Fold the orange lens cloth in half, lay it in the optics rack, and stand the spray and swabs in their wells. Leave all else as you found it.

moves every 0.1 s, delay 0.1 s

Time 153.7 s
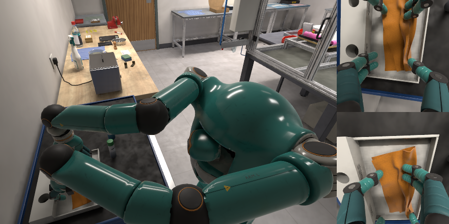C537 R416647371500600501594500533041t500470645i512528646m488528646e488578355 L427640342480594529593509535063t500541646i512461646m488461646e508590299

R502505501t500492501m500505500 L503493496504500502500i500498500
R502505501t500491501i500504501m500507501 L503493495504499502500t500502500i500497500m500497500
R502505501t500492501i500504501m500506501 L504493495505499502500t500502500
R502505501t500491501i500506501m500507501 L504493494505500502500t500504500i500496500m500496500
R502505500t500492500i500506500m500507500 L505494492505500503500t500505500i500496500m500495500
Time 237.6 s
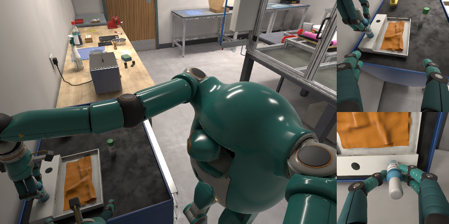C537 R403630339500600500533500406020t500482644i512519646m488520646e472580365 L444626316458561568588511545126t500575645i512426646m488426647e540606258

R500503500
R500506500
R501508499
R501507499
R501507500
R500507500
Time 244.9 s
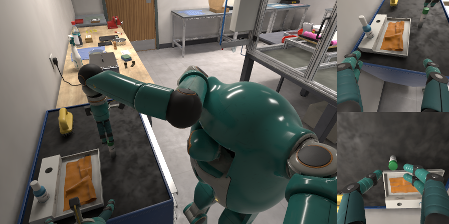C537 R444623387500600500533500406045t500469646i512530647m488531647e509568350 L444626316458561568588511545126t500575645i512426646m488426647e540605258

R502504501
hold
hold
hold
R499502500i500499500m500499500
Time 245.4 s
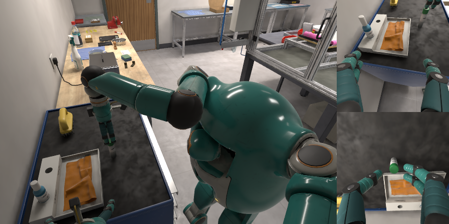C537 R445624388500600500533500405045t500469646i512530647m488531647e509569350 L444626316458561568588511545126t500575645i512426646m488426647e540605258

R499505500t500501500
R500507500
R500508500i500499500
R500508500t500501500m500499500
R500509500
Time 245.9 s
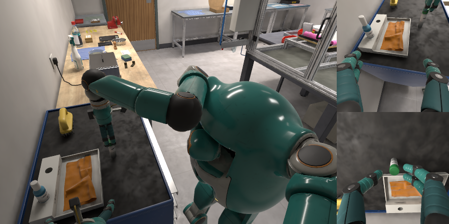C537 R445628388500600500533500406043t500469646i512530647m488530647e509570349 L444626316458561568588511545126t500575645i512426646m488426647e540605258

R500510501500499501500t500505499i500496499m500497499
R500510501t500501500i500499500m500499500
R499510500i500499500m500499500
R499510500t500500501
R500509500m500499500
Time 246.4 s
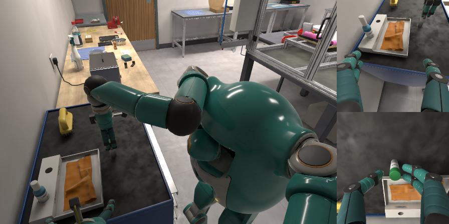C537 R445633388500600500534500406040t500471646i512528647m488528646e509573349 L444626316458561568588511545126t500575645i512426646m488426647e540605258

R500508500
R500507500t500500499
R500505500
R500503500
hold
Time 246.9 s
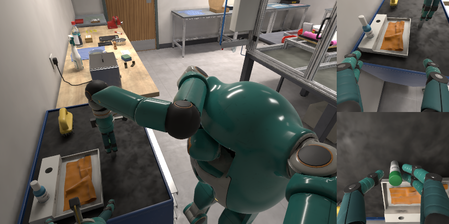C537 R445637388500600500534500406039t500472645i512528647m488527646e508576348 L444626316458561568588511545126t500575645i512426646m488426647e540605258

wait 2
Rt500504500i500495500m500495500
hold
Rt500501500i500499500m500499500
Rt500504499i500497499m500497499
Rt500501500i500499500m500499500
Rt500504499i500496499m500496499
Rt500509497i500492498m500492498
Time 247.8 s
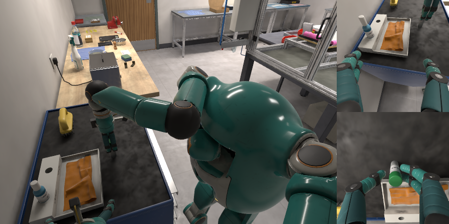C537 R445637388500600500534500406029t500476645i512523646m488523646e508576348 L444626316458561568588511545126t500575645i512426646m488426647e540605258

Rt500499501i500501501m500501501
Rt500501500i500499500m500499500
Rt500499502i500500501m500500501
Rt500502500i500497500m500498500
Rt500508497i500493498m500493498
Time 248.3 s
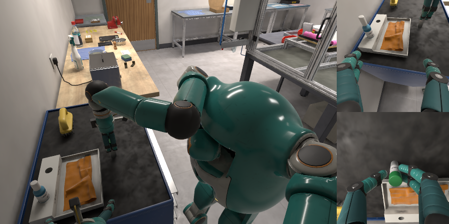C537 R445637388500600500534500406023t500480644i512520646m488519646e508576348 L444626316458561568588511545126t500575645i512426646m488426647e540605258

Rt500501500i500499500m500499500
Rt500505499i500496499m500496499
Rt500509497i500493498m500493498
Rt500512495i500490497m500490497
hold
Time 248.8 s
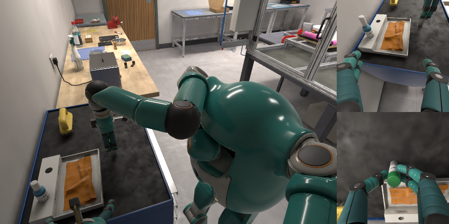C537 R445637388500600500534500406014t500485644i512516645m488516645e508576348 L444626316458561568588511545126t500575645i512426646m488426647e540605258

Rt500511496i500490497m500490497
hold
Rt500512496
Rm500490496
R500498500
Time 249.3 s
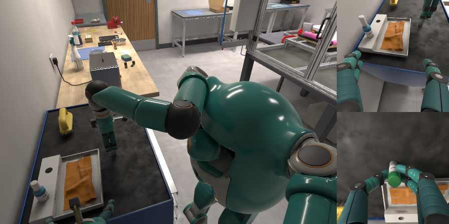C537 R445637388500600500534500406012t500485644i512515646m488515646e508576348 L444626316458561568588511545126t500575645i512426646m488426647e540605258

R500496500
R500493500
R500492500
R499492500
R499492500e499492502
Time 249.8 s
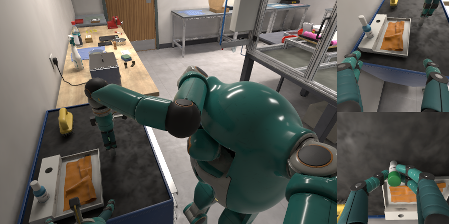C537 R445634388499600500534500406012t500485644i512515646m488515646e508574348 L444626316458561568588511545126t500575645i512426646m488426647e540605258

R499491500
R499490500500500499500
R499490499
R497491499
R494490498
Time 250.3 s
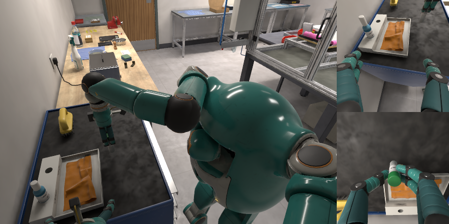C537 R444629388500600500534500406012t500485644i512515646m488515646e508571349 L444626316458561568588511545126t500575645i512426646m488426647e540605258

R489490495
R483490492
R478490490
R476491489
R475494488
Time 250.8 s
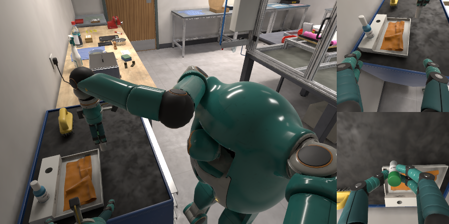C537 R437624385501600500534500406012t500485644i512515646m488515646e503569351 L444626316458561568588511545126t500575645i512426646m488426647e540605258

R475496488
R475498489499500501500e483496508
R474499488
R473499487499500500500
R473501487
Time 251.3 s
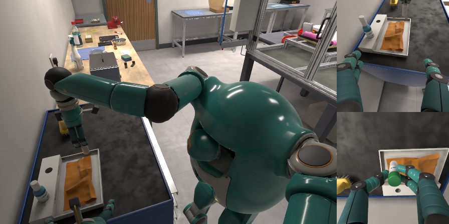C537 R423621378500600500534500406012t500486644i512515646m488515646e494567355 L444626316458561568588511545126t500575645i512426646m488426647e540605258

R473500487499500500500
R474500488498500500500
R476500489
R476501489
R476502489
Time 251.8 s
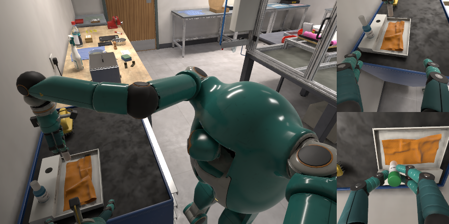C537 R408621372502600498533498406012t500486644i512515646m488515646e481569361 L444626316458561568588511545126t500575645i512426646m488426647e540605258

R477503489
R480504490
R484504492
R488504495
R492504497
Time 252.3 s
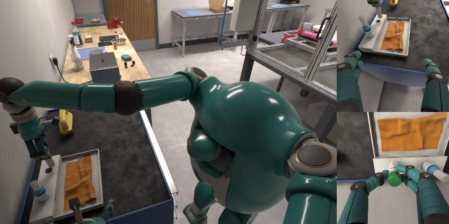C537 R397623366502600498534498406012t500486644i512515646m488515646e470572369 L444626316458561568588511545126t500575645i512426646m488426647e540605258

R495504497
R497503498
R498504499
R498504500
R499504500
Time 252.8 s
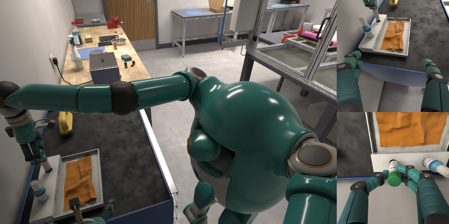C537 R394625365501600498534498406012t500486644i512515646m488515646e468574371 L444626316458561568588511545126t500575645i512426646m488426647e540605258

hold
hold
hold
R500502500
R500503500
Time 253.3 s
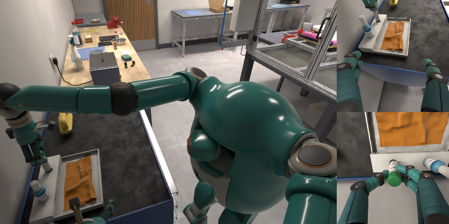C537 R394626365501600498534498406012t500486644i512515646m488515646e467575371 L444626316458561568588511545126t500575645i512426646m488426647e540605258

R500504500
R499504500
R499504500
R500503500
R500504500
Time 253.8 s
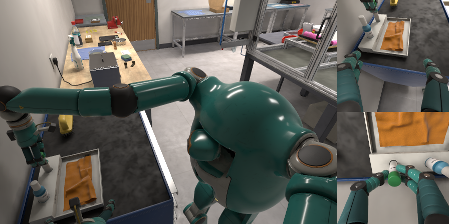C537 R393629365501600498534498406012t500486644i512515646m488515646e467576371 L444626316458561568588511545126t500575645i512426646m488426647e540605258

R500504500
Ri500489496m500489496
hold
hold
R500503500
R501506501
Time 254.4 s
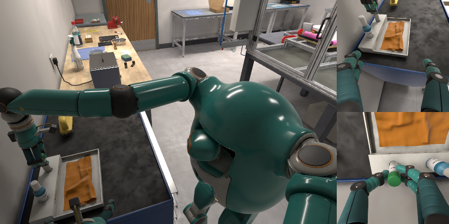C537 R393630365501600498534498406012t500485644i512514646m488515646e467576371 L444626316458561568588511545126t500575645i512426646m488426647e540605258

R501508501
R500508500
R500507500
R500506500
R500505500
